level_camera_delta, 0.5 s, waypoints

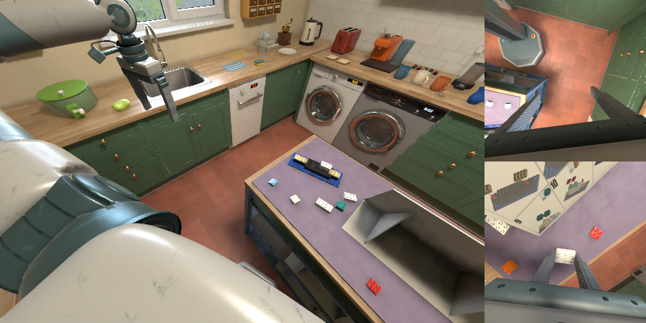R 855 593 79, 0 100 0, 18 0 98, 46. L -290 330 498, 0 100 0, -86 0 51, 128. Base. Camera 1535, 0 77 63, 100 0 0

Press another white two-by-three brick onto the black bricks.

R344479649500566501490 L500500501 B500500500
